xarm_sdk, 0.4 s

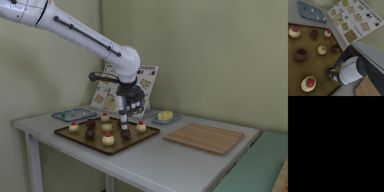R 587 -11 59, 0 0 -100, 83 56 0, 1, tips 22 52 176, 22 83 178, 10 64 89, -14 61 79, -31 59 72. Base. Camera -85 -568 343, 81 56 -19, 57 -82 -1
arm.set_servo_cartesian([586.7, -11.3, 59.0, 179.9, 0.1, 124.0])
arm.set_gripper_position(3)
arm.move_thumb(21.8, 51.5, 176.1)
arm.move_index(22.5, 82.7, 177.6)
arm.move_middle(9.7, 64.0, 89.1)
arm.move_ring(-14.2, 60.7, 79.5)
arm.move_little(-31.1, 59.1, 72.5)
base.move(0.0, 0.0, 0.0)

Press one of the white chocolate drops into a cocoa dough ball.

arm.set_servo_cartesian([590.5, 0.1, 79.0, 179.9, 0.0, 123.0])
arm.set_gripper_position(27)
arm.move_thumb(21.7, 48.9, 176.2)
arm.move_index(21.5, 85.7, 177.6)
arm.move_middle(9.6, 62.4, 89.2)
arm.move_ring(-14.4, 59.3, 79.7)
arm.move_little(-30.4, 58.9, 73.0)
base.move(0.1, 0.1, 0.0)
